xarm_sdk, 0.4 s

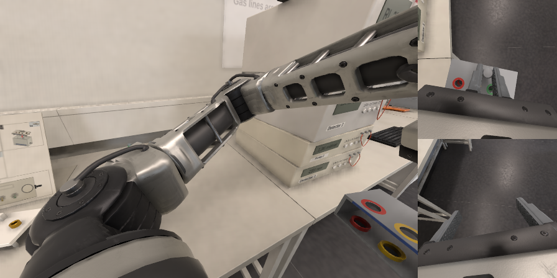R 256 -404 312, 75 -5 -65, 9 -98 18, 110. L 389 -5 266, 51 -23 -83, -40 -91 0, 19. Base. Head 57 27. Camera 88 77 408, 48 75 -46, 84 -54 0
right.set_servo_cartesian([256.0, -403.8, 311.9, 165.0, -47.3, 16.3])
right.set_gripper_position(850)
left.set_servo_cartesian([388.6, -4.7, 265.8, 179.7, -34.3, -23.6])
left.set_gripper_position(147)
base.move(0.0, 0.0, 0.0)
head.move(57.1, 27.1)

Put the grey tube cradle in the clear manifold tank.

right.set_servo_cartesian([257.4, -403.9, 311.3, 165.1, -47.2, 16.3])
left.set_servo_cartesian([390.4, -4.4, 266.3, 179.6, -34.2, -23.6])
left.set_gripper_position(0)
base.move(-0.1, 0.0, 4.4)
